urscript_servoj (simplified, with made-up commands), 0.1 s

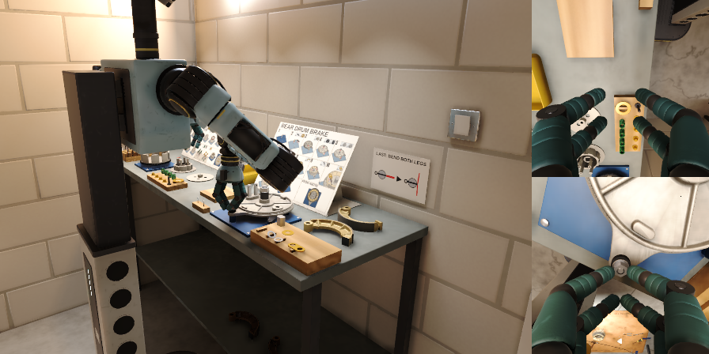R joints 42 26 -81 121 51 -103 145, 266 -41 72, -8 -6 -99, 54 -84 1, 12, tips 18 -14 131, 19 15 131, -19 8 129, -19 -8 129. L joints 82 99 -89 140 -95 85 -137, 303 335 200, 0 0 -100, -100 -2 0, 32, tips 19 24 131, 19 -24 131, -19 -24 131, -19 23 131. Torso joints 812. Base. Camera -319 -1090 527, 55 79 -29, 82 -57 0
right: servoj([0.7415, 0.4555, -1.4084, 2.1073, 0.8955, -1.7916, 2.5359])
right: rq_move(227)
right: set_thumb([0.018, -0.014, 0.131])
right: set_index([0.019, 0.015, 0.131])
right: set_middle([-0.019, 0.008, 0.129])
right: set_ring([-0.019, -0.008, 0.129])
left: servoj([1.4318, 1.7260, -1.5574, 2.4415, -1.6525, 1.4797, -2.3971])
left: rq_move(183)
left: set_thumb([0.019, 0.024, 0.131])
left: set_index([0.019, -0.024, 0.131])
left: set_middle([-0.019, -0.024, 0.131])
left: set_ring([-0.019, 0.023, 0.131])
set_torso([0.812])
set_base([0.000, 0.000, 0.0000])

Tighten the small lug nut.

right: servoj([0.8416, 0.4615, -1.4987, 2.1065, 0.9218, -1.7591, 2.0928])
right: rq_move(203)
right: set_thumb([0.018, -0.019, 0.131])
right: set_index([0.019, 0.020, 0.131])
right: set_middle([-0.019, 0.016, 0.130])
right: set_ring([-0.019, -0.016, 0.130])
left: set_thumb([0.018, 0.024, 0.131])
left: set_ring([-0.019, 0.024, 0.131])
